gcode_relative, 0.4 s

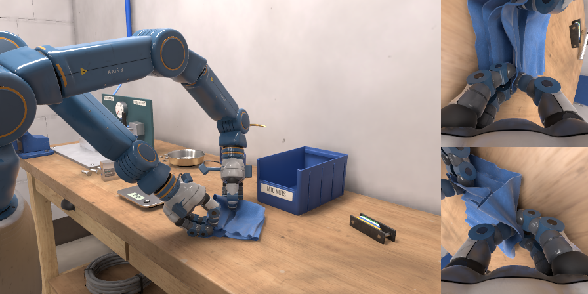R 394 -536 31, -42 0 -91, 91 0 -42, 0, tips 0 -7 111, 17 9 114, -17 9 114. L 290 -484 28, 18 -69 -70, -20 -72 66, 0, tips 0 9 112, 16 -8 115, -15 -7 114. Camera -481 -541 385, 97 4 -23, 4 -100 0

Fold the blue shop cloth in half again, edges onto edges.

T2 G91 G1 X2.4 Y4.8 Z-0.2
